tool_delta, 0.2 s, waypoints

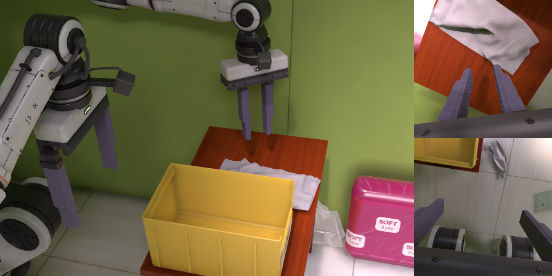R -213 554 634, 0 100 0, -28 0 -96, 128. L 68 670 932, 3 100 -8, -95 0 -32, 36. Camera 1107, -3 59 81, 100 6 0

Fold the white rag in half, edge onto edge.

L499501502500500494500
